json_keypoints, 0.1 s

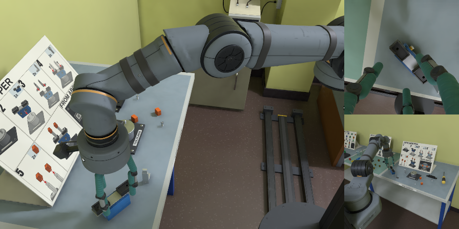R 660 306 90, 2 1 -100, 83 -55 1, 73. Base. Camera 436 707 733, 15 -73 -67, -98 -19 -1
{"arm": {"points": [657.9, 304.7, 209.8, 621.0, 331.2, 89.4, 698.6, 279.9, 90.3]}, "base": [0.0, 0.0, 0.000]}

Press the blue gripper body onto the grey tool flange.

{"arm": {"points": [658.7, 304.3, 209.2, 622.0, 330.8, 88.8, 699.7, 279.6, 89.7]}, "base": [0.0, 0.2, 0.000]}
